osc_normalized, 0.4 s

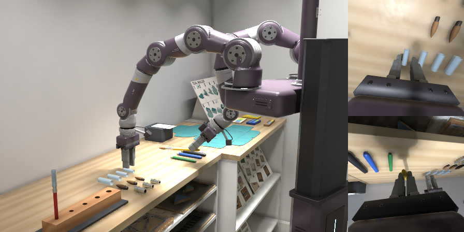R 393 94 940, 54 45 -71, -64 77 0, 10. L 498 352 897, -1 0 -100, -34 94 0, 26. Base. Camera -739 1174 1396, 74 -64 -20, -65 -76 0

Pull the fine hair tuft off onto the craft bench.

[0.000, 0.000, 0.000, 0.000, 0.000, 0.000, 1.00, -0.005, -0.257, 0.311, 0.000, -0.008, 0.136, 0.38, 0.000, 0.000, 0.000]
